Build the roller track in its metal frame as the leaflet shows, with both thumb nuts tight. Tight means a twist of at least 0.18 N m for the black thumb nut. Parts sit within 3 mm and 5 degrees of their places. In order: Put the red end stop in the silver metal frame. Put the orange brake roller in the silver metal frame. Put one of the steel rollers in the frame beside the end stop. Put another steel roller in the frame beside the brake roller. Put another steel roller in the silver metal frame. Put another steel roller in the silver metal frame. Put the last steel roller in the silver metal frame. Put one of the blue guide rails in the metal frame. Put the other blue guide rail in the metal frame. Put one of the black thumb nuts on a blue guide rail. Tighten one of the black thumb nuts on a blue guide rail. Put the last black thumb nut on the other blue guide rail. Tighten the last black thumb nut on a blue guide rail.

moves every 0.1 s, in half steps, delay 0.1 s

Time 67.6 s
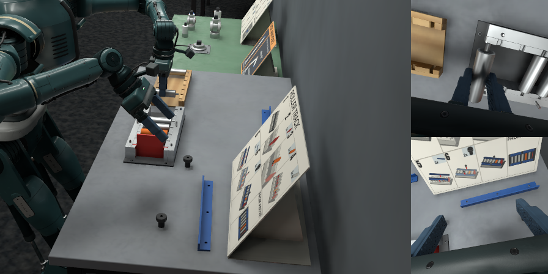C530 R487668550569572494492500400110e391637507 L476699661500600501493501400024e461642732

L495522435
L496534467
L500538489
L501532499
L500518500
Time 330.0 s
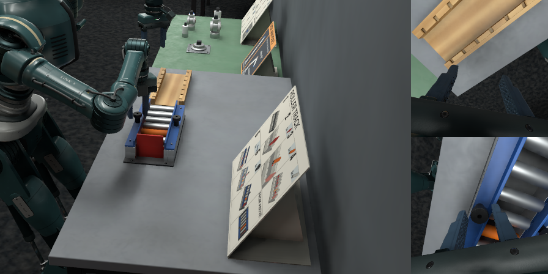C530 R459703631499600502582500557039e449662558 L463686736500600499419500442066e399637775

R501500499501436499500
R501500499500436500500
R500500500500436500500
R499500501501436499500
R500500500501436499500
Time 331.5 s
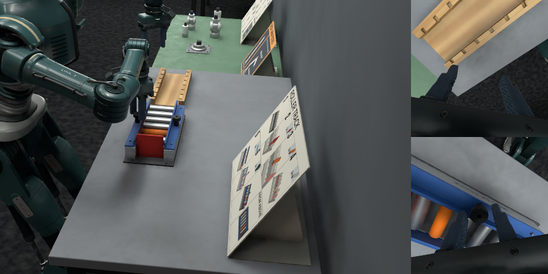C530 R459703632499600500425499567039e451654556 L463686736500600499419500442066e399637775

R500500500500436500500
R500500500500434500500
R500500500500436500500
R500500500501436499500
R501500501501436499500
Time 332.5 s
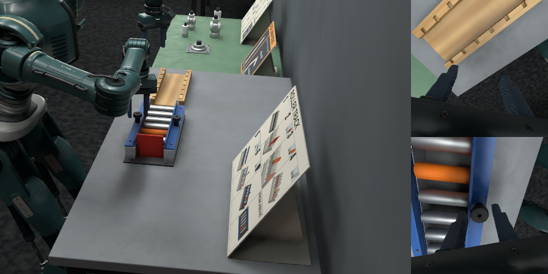C530 R458703631500600500407500464039e452650556 L463686736500600499419500442066e399637775

hold
hold
hold
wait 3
R500500500500500500496
hold
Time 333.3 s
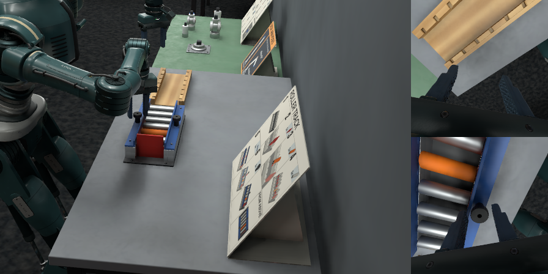C530 R458703631500600500409500458035e452650556 L463686736500600499419500442066e399637775

R500500500500500500496
hold
R500500500500500500496
hold
R500500500500500500496
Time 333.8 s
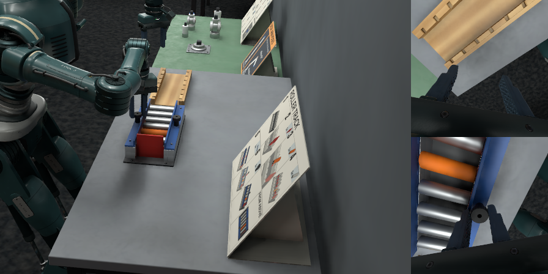C530 R458703631500600500409500458027e452650556 L463686736500600499419500442066e399637775

hold
R500500500500500500496
hold
R500500500500500500496
hold
hold
R500500500500500500505
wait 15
R500500500500518500500
R500500500500550500500
R500500500500574500500
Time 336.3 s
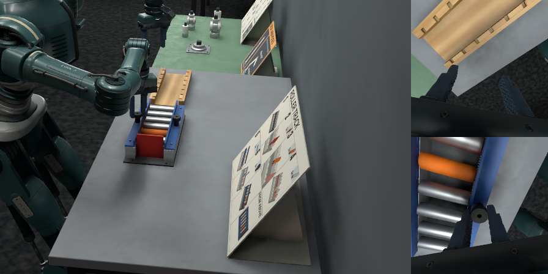C530 R458703631500600500406500466025e452651556 L463686736500600499419500442066e399637775

R500500500500582500500
R500500500500584500500
R500500500499584501500
R500500500500584503500
R500500500501584501500
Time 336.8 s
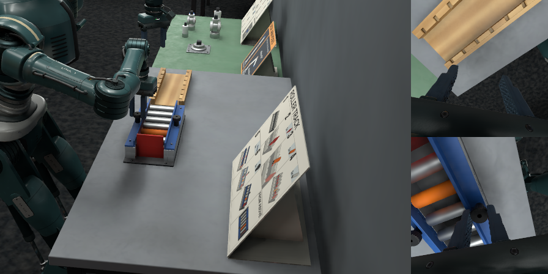C530 R459703632499600500407499537026e452653556 L463686736500600499419500442066e399637775

R500500500500586500505
R500500500499574501500
R500502500499550501500
R500502500501534501505
R500502500501530501500
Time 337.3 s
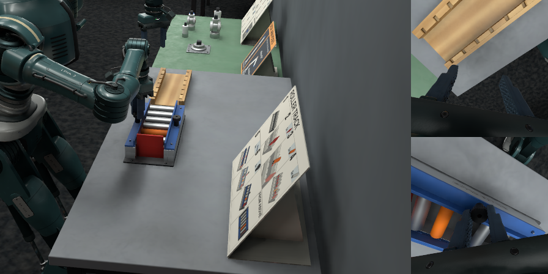C530 R459703632499600500444499583025e451656556 L463686736500600499419500442066e399637775

R500500500500528500500
R500500500499528501500
R500500500500530500500
R500500500500530500505
R500500500500528500500
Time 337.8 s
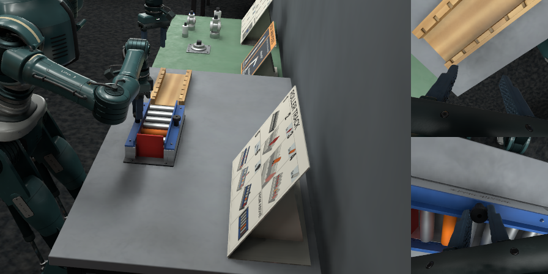C530 R459703632499600501467499594025e451657556 L463686736500600499419500442066e399637775

R500500500500490500500
R500500500500478500505
hold
hold
hold
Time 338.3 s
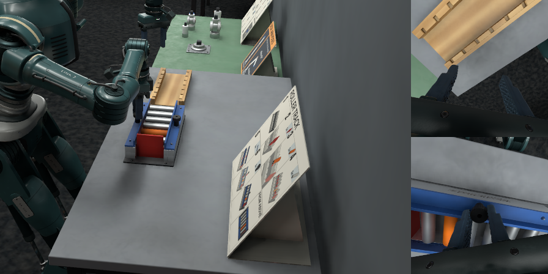C530 R459703632499600501465499594025e451656556 L463686736500600499419500442066e399637775

R500500500500500500515
R500500500500500500514
hold
hold
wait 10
R500500500500486500500
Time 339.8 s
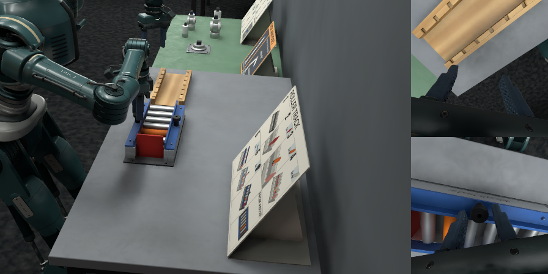C530 R459703632499600501465499594039e451656556 L463686736500600499419500442066e399637775

R500500500500462500500
R500500500500442500500
R500500500501436499500
R500500500501436499500
R500500500500436500500
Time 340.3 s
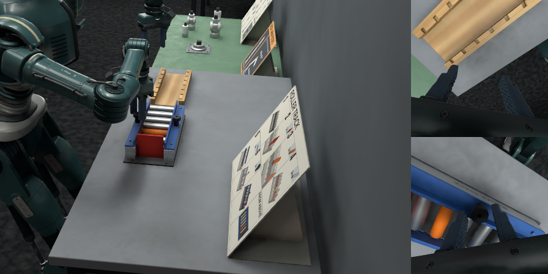C530 R459703632499600500427499568039e451655556 L463686736500600499419500442066e399637775

R500500500500448500500
hold
R499500499500494500500
hold
hold
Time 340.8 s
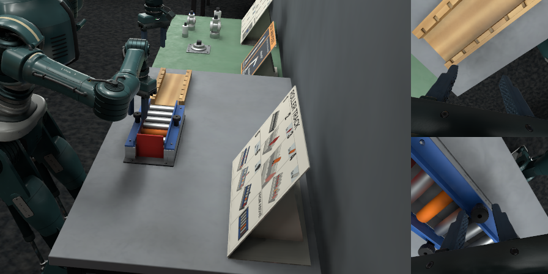C530 R459703631499600500413499550039e451654556 L463686736500600499419500442066e399637775

hold
hold
hold
R500500500500500500461
hold
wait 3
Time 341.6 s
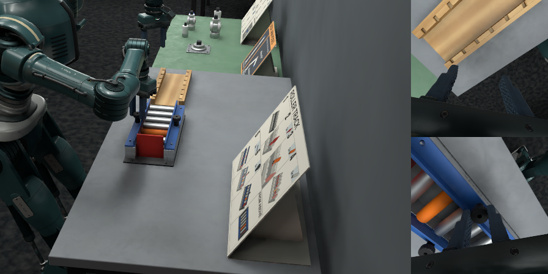C530 R459703631499600500413499550025e451654556 L463686736500600499419500442066e399637775

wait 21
R500500500500504500500
R500500500500514500500
R500500500500522500500
R500500500500522500500
R500500500500492500500
hold
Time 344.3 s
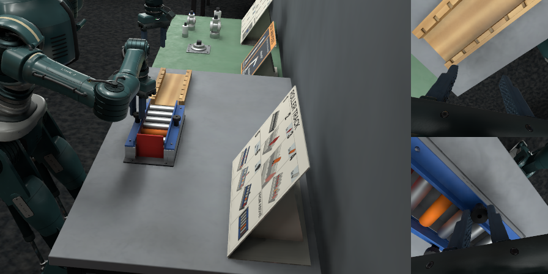C530 R459703631499600500419499559025e451654556 L463686736500600499419500442066e399637775

hold
hold
hold
R500500500500498500514
hold
hold
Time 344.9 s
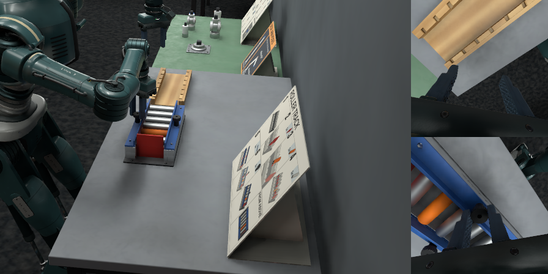C530 R459703631499600500415499553039e451654556 L463686736500600499419500442066e399637775

hold
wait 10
R500484500
R500466500
R500452500
R500452500500498500500
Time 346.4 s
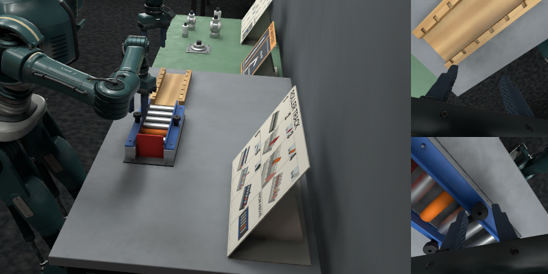C530 R459698631499600500415499553039e452651556 L463686736500600499419500442066e399637775

R500458497500488500500
R499464493500476500504
R497470489500470500500
R496472487500468500508
R494472483500466500500e496470484
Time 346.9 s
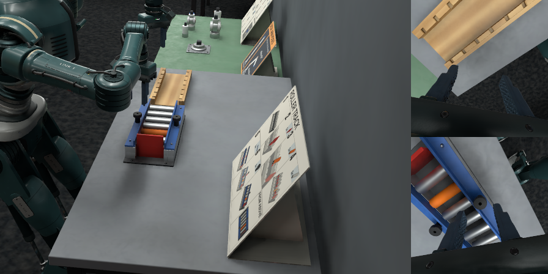C530 R458688630500600500407500538047e452646555 L463686736500600499419500442066e399637775

R494474480500466500505e494458480
R494478480500466500500
R493482482499466501504
R494482483500468500500
R494486483500468500505
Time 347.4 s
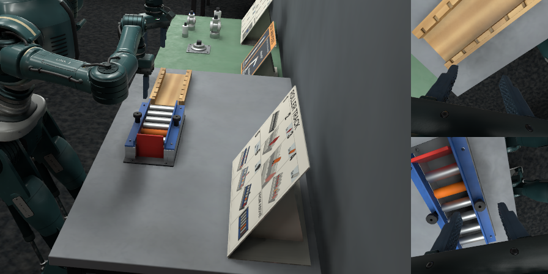C530 R456682625499600500400499508057e451639550 L463686736500600499419500442066e399636775

R494486483500466500500
R494486486500466500505
R494486486500468500500
R494486483500468500505e492480486 Le500502500
R494486483500468500500
